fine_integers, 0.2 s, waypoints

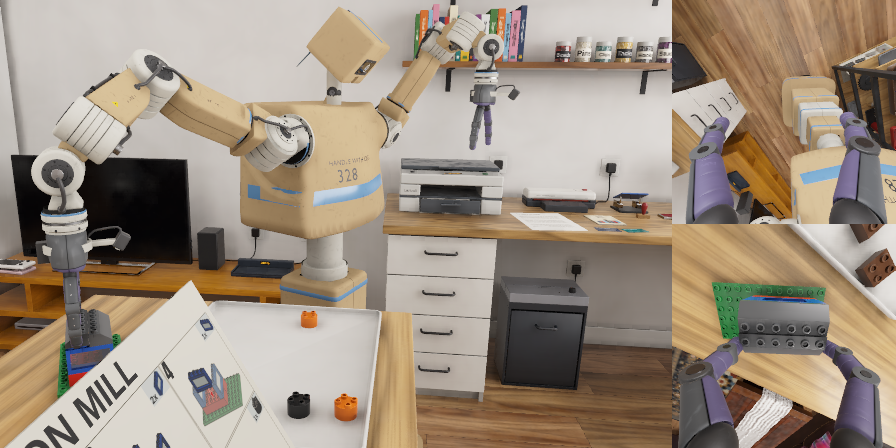R 7 -748 85, 0 0 -100, 82 -58 0, 89, tips 0 -54 146, 0 51 146. L 343 222 306, 0 0 -100, 0 -100 0, 126, tips 0 75 146, 0 -74 147. Base. Camera 731 -1225 437, -48 84 -24, 87 50 1
719,-74780,8470,27910,14421,-41,8872,0,-5445,14578,0,5087,14637,34344,22193,30593,31414,5,-42,12610,0,7457,14601,0,-7405,14655,0,0,0

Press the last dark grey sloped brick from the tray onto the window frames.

421,-74460,8257,27926,14423,-30,7429,0,-2534,14366,0,890,13869,34321,22186,30608,31412,2,-34,12610,0,7457,14601,0,-7405,14655,4,4,0
